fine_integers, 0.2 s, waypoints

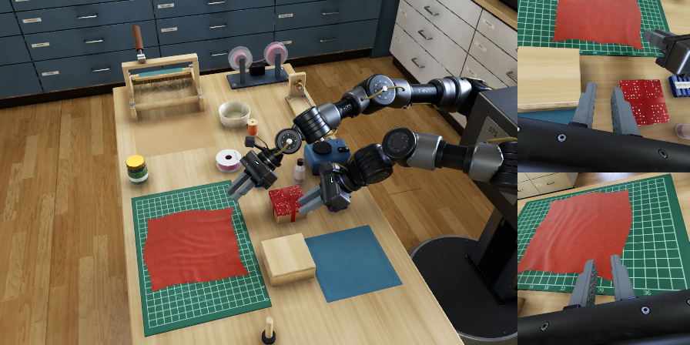R 897 -103 887, 81 23 -54, 24 -97 -6, 20. L 745 42 947, 69 -21 -69, -25 -97 4, 20. Camera 1067 797 1816, -19 -71 -68, -97 26 0
89680,-10320,88693,-26028,-2689,-14068,1981,74536,4181,94717,27494,-3309,11588,2049

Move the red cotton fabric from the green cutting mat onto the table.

91002,-9661,86613,-25674,-3394,-14760,1981,75111,3628,94060,27272,-4107,12118,2049
